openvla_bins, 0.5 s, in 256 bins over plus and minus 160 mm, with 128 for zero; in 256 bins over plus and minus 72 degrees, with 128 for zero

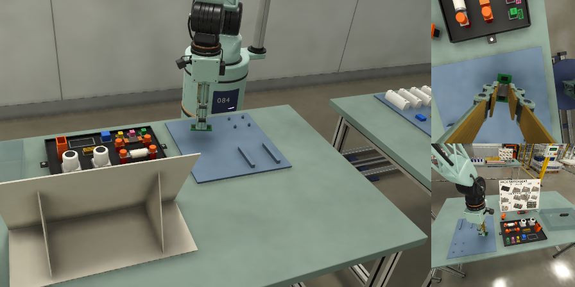R -46 -76 1425, -7 83 56, -6 -56 82, 23. Base. Camera 1617, 10 -82 -56

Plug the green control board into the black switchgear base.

39 125 101 129 120 122 0 128 128 128
